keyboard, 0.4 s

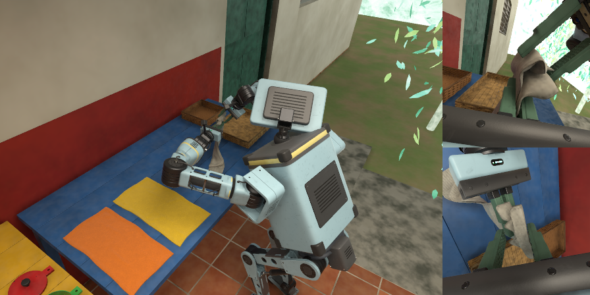R 49 826 1412, -49 82 29, -70 -57 42, 35. L 39 872 1428, 51 -9 85, 86 -1 -51, 4. Base. Camera 1090, 3 59 81, 100 -5 0

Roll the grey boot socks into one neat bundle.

R> d15 r2 w26 L> x4
